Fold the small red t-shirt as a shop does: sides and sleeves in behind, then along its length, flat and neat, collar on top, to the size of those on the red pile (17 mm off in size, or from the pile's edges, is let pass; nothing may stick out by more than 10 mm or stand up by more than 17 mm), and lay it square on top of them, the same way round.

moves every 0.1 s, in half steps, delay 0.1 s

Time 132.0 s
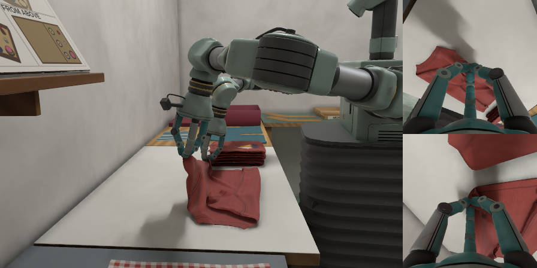C511 R503576540475597504562519424003t500494648i508506647m491506647e556510596 L489551462475597504411476538001t500508648i507495647m492497646e535497396

hold
hold
hold
hold
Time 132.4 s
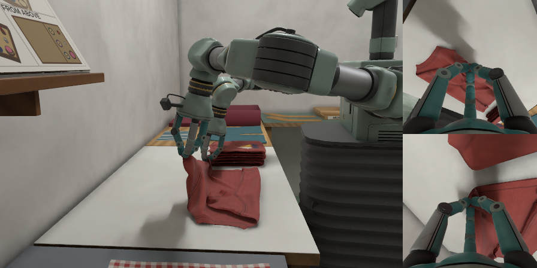C511 R503576540475597504562519424003t500494648i508506647m491506647e556510596 L489551462475597504411476538001t500508648i507495647m492497646e535497396

hold
hold
hold
hold
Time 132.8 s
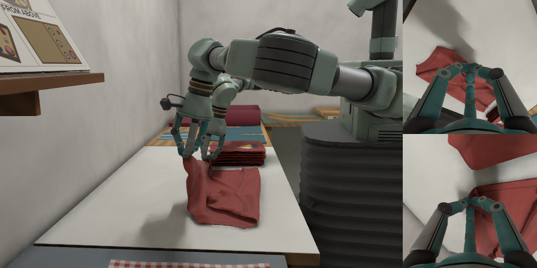C511 R503576540475597504562519424003t500494648i509506647m491506647e556510596 L489551462475597504411476538001t500508648i507495647m492497646e535497396

hold
hold
hold
hold
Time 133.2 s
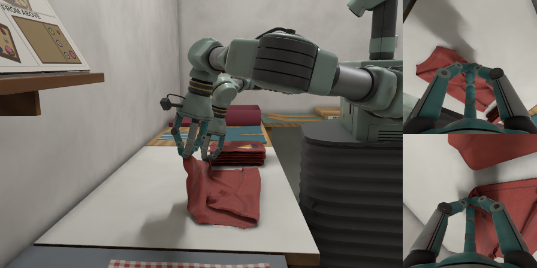C511 R503576540475597504562519424003t500494648i509506647m491506647e556510596 L489551462475597504411476538001t500508648i507495647m492497646e535497396

hold
hold
hold
R504498500501500503500 L506498501499508502500
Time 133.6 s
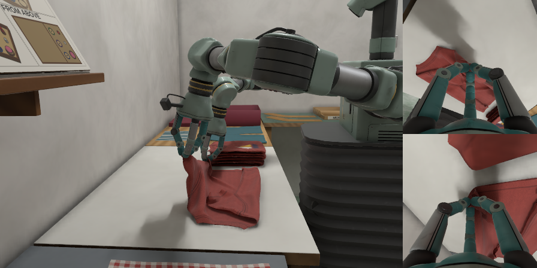C511 R503576540475597504562519424003t500494648i509506647m491506647e556510596 L489551462475597504411476538001t500508648i507495647m492497646e535497396

R505498498 L508500501496514505500
R507498494502500505500 L511500500495524506500
R507498494501500507500 L511502500492530508500
R508498492501500507500 L513502499491534509500
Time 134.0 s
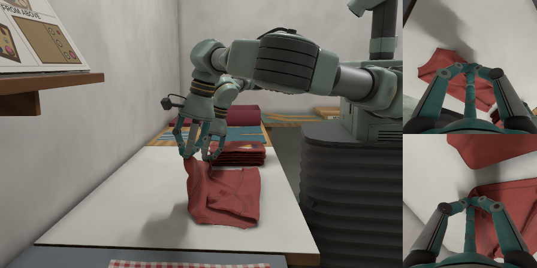C511 R503576539473596505562521424003t500494648i509506647m491506647e555510596 L490551462474596504414475545001t500508648i507495647m491497646e535497396

R510500491500500509500 L513504499489538510500
R510500493500500509500 L515504500489538510500
R510500491502500510500 L515504500489536510500
L513502499491532509500m529515478
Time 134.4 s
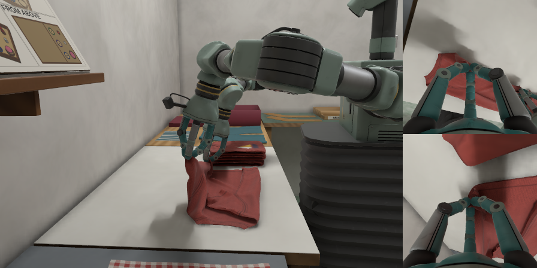C511 R504576538469595505561524424003t500494648i509506647m491506647e555510596 L491552461469595505426473562001t500508648i507495647m491497646e536497394

R507498494502500505500 L511502500494528508500
hold
hold
hold
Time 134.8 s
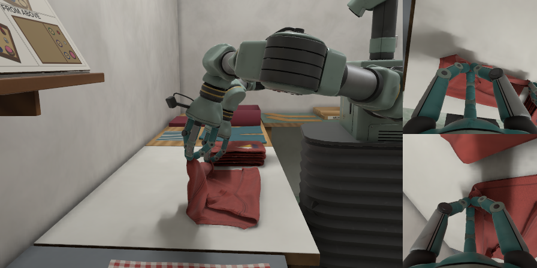C511 R505576537466594506560526424003t500494648i509506647m491506647e555510596 L492553461466594506437473572001t500508648i507495647m491497646e538497392

hold
hold
hold
hold
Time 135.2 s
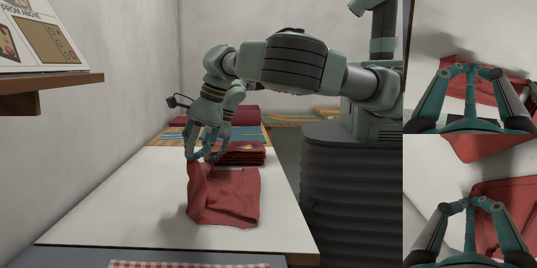C511 R505576537466594506560526424003t500494648i508506647m491506647e555510596 L492553461466594506437473573001t500508648i507495647m491497646e538498392

hold
R502498501
R501498498 L501496498 B500499500
R500498496 L501496494 B500497500
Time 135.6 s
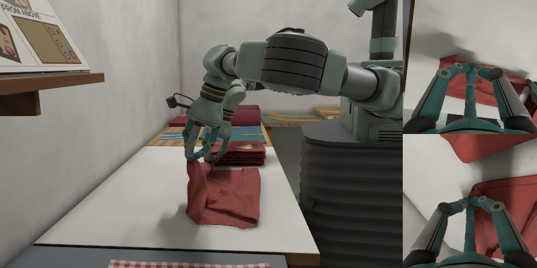C511 R505576537466594506560526424003t500494648i508506647m491506647e555510596 L493553461466594506437473573001t500508648i507495647m491497646e538498392

R500498491 L500496491 B499495500
R499498488 L499496488 B499493500
R497498483 L498496486 B499492500
R494496480 L494496480 B499490500
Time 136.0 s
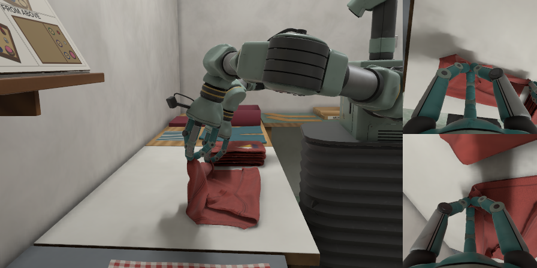C511 R505576538466594506560526424003t500494648i508506647m491506647e555510597 L493553462466594506437473573001t500508648i507495647m491497646e539498393

R491498476 L491498476 B498489500
R491498472 L491498472 B498488500
R492498470 L492496470 B498487500
R490498467 L491496465 B498485500
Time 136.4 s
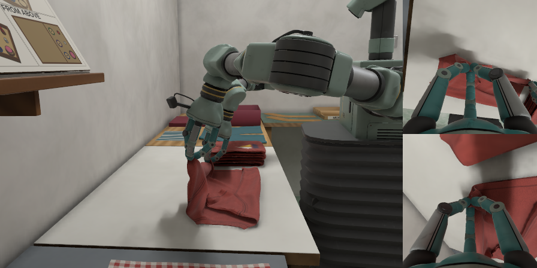C511 R505576538466594506560526424003t500494648i508506647m491506647e555511597 L493553462466594506437473573001t500508648i507495647m491497646e543499395

R489498465 L488496464 B498484500
R488496464 L488496464 B498484500
R487496461 L487496461 B497483500
R486496459 L486498459 B497482500
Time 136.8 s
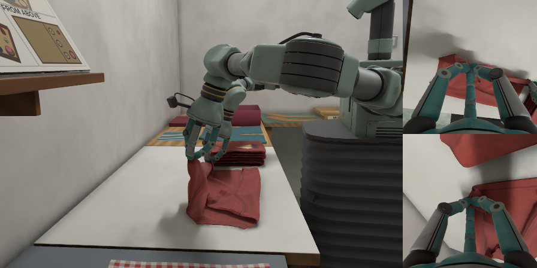C511 R505576538467594506560526424003t500494648i508506647m491506647e555511598 L493553463466594506437473573001t500508648i507495647m491497646e548499398

R486498457 L486496457 B497482500
R486498459 L487496459 B498482500
R486498459 L486496459 B498482500
R486498459 L486498459 B498482500
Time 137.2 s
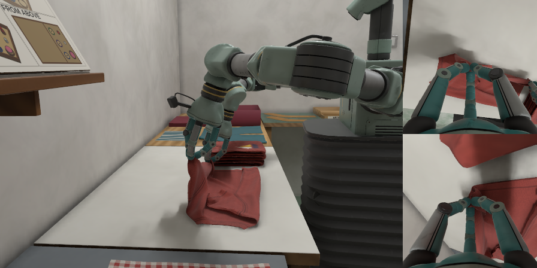C511 R505576538467594506560526424003t500494648i508506647m491506647e555511598 L493553463466594506437473573001t500508648i507495647m491497646e553501401

R486498459 L486496459497500501500 B497483500
R487496459 L487496459 B497483500
R488496462 L487496459 B497484500
R488496464 L488496464 B498485500
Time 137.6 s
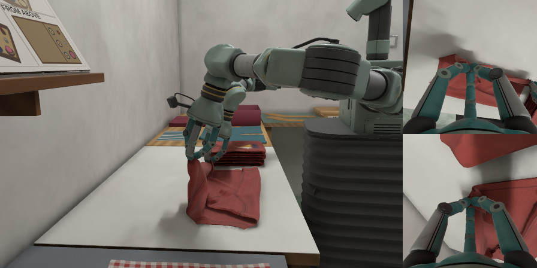C511 R505576538466594506560526424003t500494648i508506647m491506646e555511598 L493553463466594506437473573001t500508648i507495647m491497646e558501405

R489498466 L489498466 B498486500
R489498466 L490498469 B498487500
R491498472 L491498472 B498488500
R494496475 L494494475 B499489500
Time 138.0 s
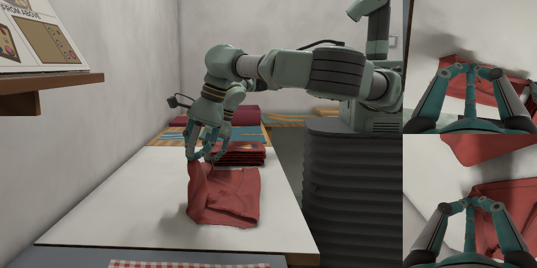C511 R505576538467594506560526424003t500494648i508506647m491506646e556512597 L493553462466594505437473573001t500508648i507495647m491497646e561502408

R495496478 L495496478 B499491500
R495498482 L495496482 B499493500
R496498485 L496496485 B499494500
L499496488
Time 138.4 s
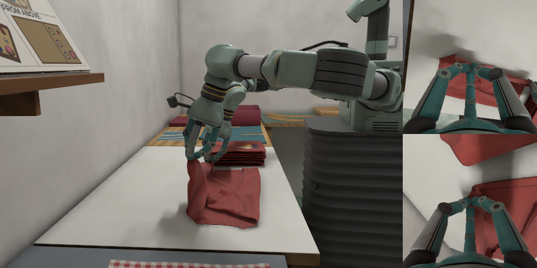C511 R505576538467594506560526424003t500494648i508506647m491506646e557512596 L493553462466594505437473573001t500508648i507495647m491497646e564503410

R501498494 L501496494 B500498500
hold
hold
hold
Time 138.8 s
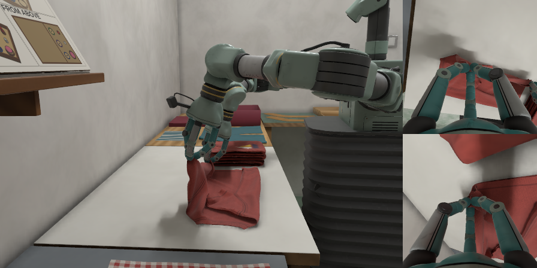C511 R505577537466594506560526424003t500494648i508506647m491506646e557512596 L493553461466594505437473573001t500508648i507495647m491497646e564503410

hold
hold
hold
hold
hold
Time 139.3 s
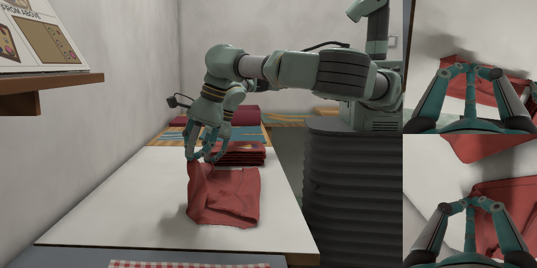C511 R505576537466594506560526424003t500494648i508506647m491506646e557512596 L493553462466594505437473573001t500508648i507495647m491497646e564503410

hold
hold
hold
hold
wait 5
